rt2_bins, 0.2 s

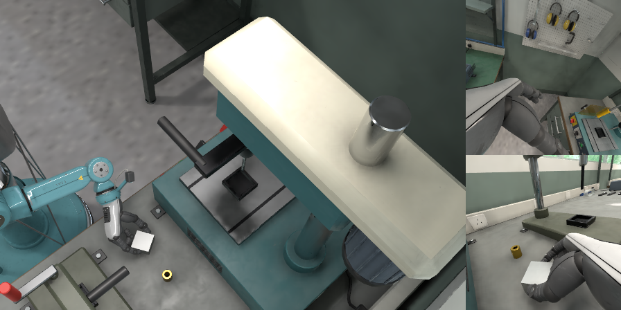R 224 -516 28, 36 -67 -65, -88 -48 0, 27, tips 15 17 124, 15 74 125, 6 44 72. L 452 49 596, -9 -83 -55, -93 -13 34, 96, tips 15 12 123, 21 -106 124, 4 -106 125. Camera 49 -950 1379, 35 31 -88, 75 -66 6

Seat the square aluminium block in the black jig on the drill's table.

0 128 128 135 128 128 128 223 128 131 127 128 125 127 128 128 126 128 128 128 128 128 128 0 128 128 128 128 128 128 128 128 128
